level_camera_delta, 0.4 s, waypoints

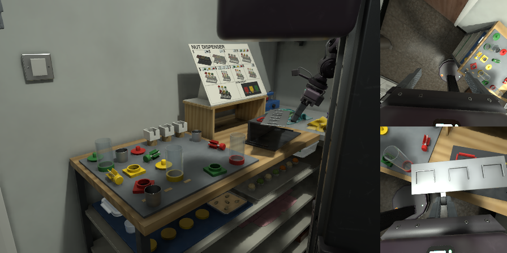R 393 259 936, -40 90 17, 41 1 91, 14. L -365 -47 436, 0 100 0, 34 0 94, 110. Base. Camera 411, 0 30 96, 100 1 0

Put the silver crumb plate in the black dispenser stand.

R579549528501534500493 L500500500 B500500500
